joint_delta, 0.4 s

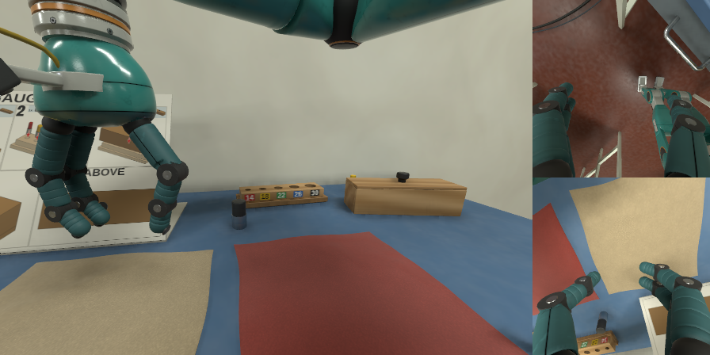R joints 99 56 -73 115 97 -88 41, 403 -103 976, 0 0 -100, 77 64 0, 54, tips 0 -38 145, 12 33 146, -12 33 146. L joints 16 97 -8 133 -89 82 -43, 301 364 916, 0 0 -100, 0 -100 0, 126, tips 0 75 145, 12 -74 147, -12 -74 147. Torso joints 465. Base. Head -46 14. Camera 172 -67 1064, 67 -70 -25, -72 -70 0

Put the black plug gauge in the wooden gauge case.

R481579508526507504600501t500502500i500502500m500502500 L501500500500500500500500 B500500500
